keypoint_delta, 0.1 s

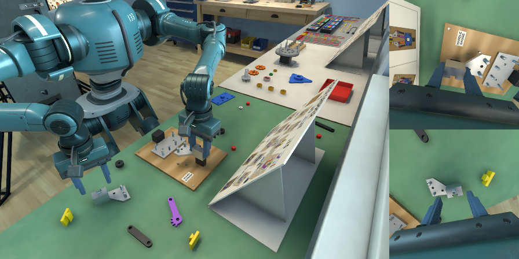R -272 459 372, 0 100 -1, -84 0 -55, 54. L 4 451 485, 0 100 0, -78 0 62, 39. Base. Camera 1352, -1 61 79, 100 2 0

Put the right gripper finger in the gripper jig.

R500500500 L488523489508500490487500508
